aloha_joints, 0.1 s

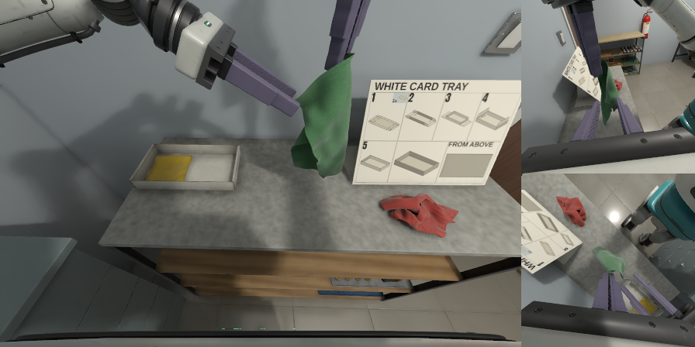R joints 131 19 -97 67 -56 111 -162, 464 -120 1258, 0 0 -100, -55 83 0, 2. L joints 108 39 -89 99 -42 50 -39, 446 -48 1206, -1 -85 -53, -100 1 0, 40. Torso joints 386. Base. Head 0 49. Camera 148 -1 1352, 66 0 -75, 0 -100 0
[1.881, 0.682, -1.556, 1.729, -0.725, 0.874, -0.678, 0.31, 2.278, 0.337, -1.698, 1.171, -0.984, 1.929, -2.830, 0.02, 0.386, 0.000, 0.000, 0.000, -0.001, 0.848]

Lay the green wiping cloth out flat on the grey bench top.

[1.889, 0.647, -1.568, 1.727, -0.733, 0.843, -0.658, 0.28, 2.277, 0.339, -1.698, 1.174, -0.984, 1.927, -2.830, 0.00, 0.387, 0.000, 0.000, 0.000, -0.001, 0.848]
